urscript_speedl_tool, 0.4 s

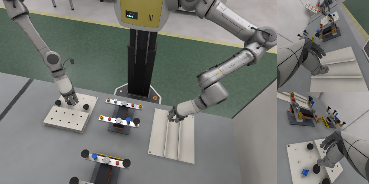R -322 766 513, 0 100 -1, 50 -1 -87, 44, tips 14 20 134, 26 80 135, 7 81 135, -11 44 71. L 239 726 388, 0 100 0, 98 0 18, 40, tips 14 -23 134, 26 -79 135, 7 -79 135, -11 -43 71. Base. Camera 860, 4 80 60, 100 -5 0

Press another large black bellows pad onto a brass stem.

speedl(in_tool([-0.064, -0.083, 0.082, 0.02, 0.00, -0.13]), a=5) # right
rq_move(147) # right
set_thumb([0.000, 0.000, 0.000]) # right
set_index([0.000, 0.000, 0.000]) # right
set_middle([0.000, 0.000, 0.000]) # right
set_ring([0.000, 0.000, 0.000]) # right
speedl(in_tool([0.001, -0.002, -0.001, 0.00, 0.00, 0.00]), a=5) # left
rq_move(158) # left
set_thumb([0.000, 0.000, 0.000]) # left
set_index([0.000, 0.000, 0.000]) # left
set_middle([0.000, 0.000, 0.000]) # left
set_ring([0.000, 0.000, 0.000]) # left
set_base([0.000, 0.000, 0.000])
